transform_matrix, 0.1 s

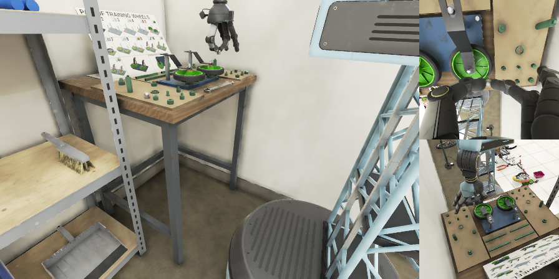R 581 -299 925, -1 -5 -100, -16 -99 5, 8, tips 0 -18 158, 30 106 170, 0 13 160, -30 107 171. Base. Camera 149 586 1012, 40 -78 -49, -88 -48 3
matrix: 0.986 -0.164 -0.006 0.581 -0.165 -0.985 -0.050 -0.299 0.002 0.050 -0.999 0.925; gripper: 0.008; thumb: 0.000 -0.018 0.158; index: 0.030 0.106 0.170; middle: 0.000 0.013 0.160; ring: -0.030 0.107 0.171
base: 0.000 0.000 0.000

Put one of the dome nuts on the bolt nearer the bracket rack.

matrix: 0.951 -0.308 -0.022 0.585 -0.309 -0.950 -0.044 -0.288 -0.008 0.049 -0.999 0.925; gripper: 0.000; thumb: 0.000 -0.016 0.157; middle: 0.000 0.009 0.158
